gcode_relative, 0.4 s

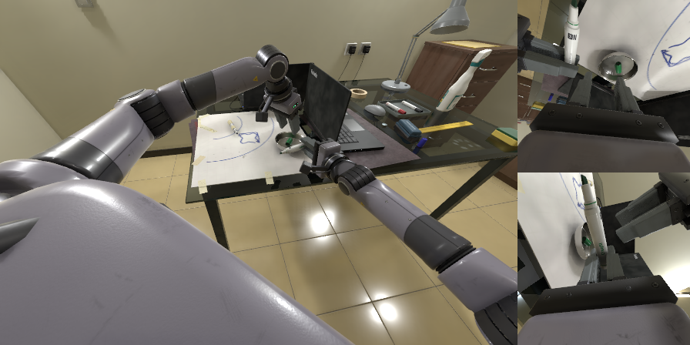R 609 198 853, 56 82 -14, 7 12 99, 16. L 614 264 892, 42 -11 -90, 24 97 0, 42. Camera 127 47 1184, 60 41 -69, 57 -82 0

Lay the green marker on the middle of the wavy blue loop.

T1 G91 G1 X0.0 Y0.0 Z0.0 A0.0 B0.0 C0.0 S0.0
T2 G91 G1 X-47.8 Y-38.5 Z-16.5 A0.2 B0.6 C-9.7 S41.9
